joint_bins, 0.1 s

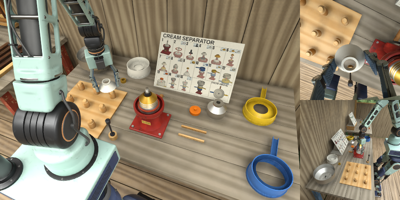R joints -13 26 7 123 -5 31 -15, 405 131 197, 0 1 -100, 63 -78 0, 79. Torso joints 408. Base. Camera -133 -340 815, 61 30 -73, 37 -92 -7

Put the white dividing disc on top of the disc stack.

139 122 128 130 130 132 116 131 128 128 128 128
